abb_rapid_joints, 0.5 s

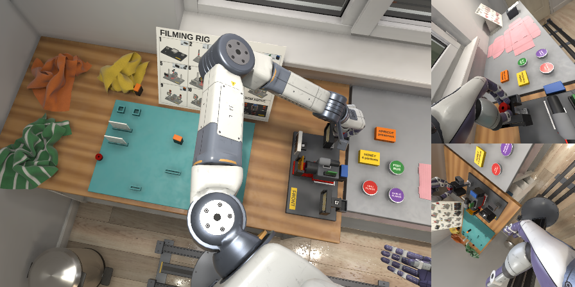R joints 39 64 -60 111 -58 65 -100, 365 -130 279, -47 88 4, 19 15 -97, 96, tips 15 -12 123, 21 106 124, 4 106 125, -13 107 122, -28 104 102. L joints 86 46 -118 97 58 -27 37, 575 182 163, 0 1 -100, -82 57 1, 14, tips 17 -31 124, 24 -57 125, 6 -63 125, -10 -41 61, -21 -40 55. Torso joints 908. Base. Camera 38 188 1139, 21 23 -95, 74 -68 0
T_ROB_R: MoveAbsJ [38.5,64.2,-59.6,110.7,-58.2,64.7,-100.4], vmax, fine, tool0;
T_ROB_R: g_MoveTo 96.0;
T_ROB_R: Set_thumb [15.0,-12.0,123.1];
T_ROB_R: Set_index [21.1,105.7,124.2];
T_ROB_R: Set_middle [4.0,106.2,125.3];
T_ROB_R: Set_ring [-12.5,106.7,121.6];
T_ROB_R: Set_little [-28.1,104.4,102.2];
T_ROB_L: MoveAbsJ [86.0,46.4,-117.9,96.6,58.2,-26.8,37.1], vmax, fine, tool0;
T_ROB_L: g_MoveTo 14.3;
T_ROB_L: Set_thumb [16.8,-30.8,123.8];
T_ROB_L: Set_index [24.1,-57.1,124.7];
T_ROB_L: Set_middle [6.5,-63.1,125.0];
T_ROB_L: Set_ring [-9.7,-40.7,60.9];
T_ROB_L: Set_little [-20.8,-40.0,55.1];
Set_torso [908.3];
Set_base [0.0,0.0,0.0];

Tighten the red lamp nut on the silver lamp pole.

T_ROB_R: MoveAbsJ [38.6,64.2,-59.6,110.9,-58.3,64.7,-100.1], vmax, fine, tool0;
T_ROB_L: MoveAbsJ [84.4,45.7,-114.7,87.6,105.6,-26.8,-28.6], vmax, fine, tool0;
T_ROB_L: g_MoveTo 0.0;
T_ROB_L: Set_thumb [14.5,-42.5,121.0];
T_ROB_L: Set_index [22.9,-53.0,122.6];
T_ROB_L: Set_middle [5.5,-55.1,122.0];
T_ROB_L: Set_ring [-9.6,-41.6,56.3];
T_ROB_L: Set_little [-21.1,-40.8,52.0];
Set_torso [906.2];
